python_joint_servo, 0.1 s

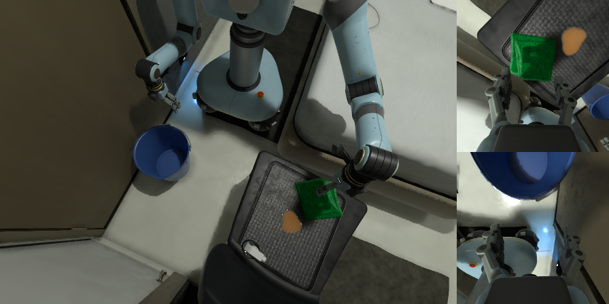R joints 12 0 117 0 -111 0, 399 -241 412, -1 0 -100, 0 -100 0, 104. L joints 42 42 94 39 -111 34, 549 492 575, 10 7 -99, 55 -84 -1, 78. Torso joints 108. Camera 781 216 1263, -31 -12 -94, -38 93 1
right.servo_j([0.215, 0.002, 2.043, 0.005, -1.937, 0.002])
right.gripper.move(0.104)
left.servo_j([0.739, 0.732, 1.642, 0.673, -1.936, 0.597])
left.gripper.move(0.078)
torso.move(0.108)

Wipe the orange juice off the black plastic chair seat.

right.servo_j([0.227, 0.002, 2.070, 0.006, -1.942, 0.003])
left.servo_j([0.747, 0.761, 1.673, 0.711, -1.932, 0.623])
torso.move(0.084)
